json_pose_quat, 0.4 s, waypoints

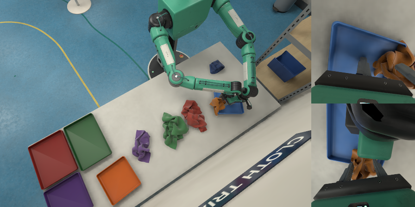R 715 -71 859, 0 0 -100, 99 -14 0, 60. L 758 -4 799, -9 -22 -97, -41 -88 24, 0. Base. Camera 846 -720 2015, -31 17 -94, 53 85 -1
{"right": {"position": [0.715, -0.071, 0.859], "rotation": [0.001, -0.755, -0.656, 0.000], "gripper": 0.060}, "left": {"position": [0.758, -0.004, 0.799], "rotation": [0.117, 0.969, -0.216, -0.018], "gripper": 0.000}, "base": [0.000, 0.000, 0.000]}

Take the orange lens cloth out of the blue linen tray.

{"right": {"position": [0.711, -0.091, 0.898], "rotation": [0.008, -0.764, -0.645, -0.007], "gripper": 0.070}, "left": {"position": [0.758, -0.004, 0.795]}}
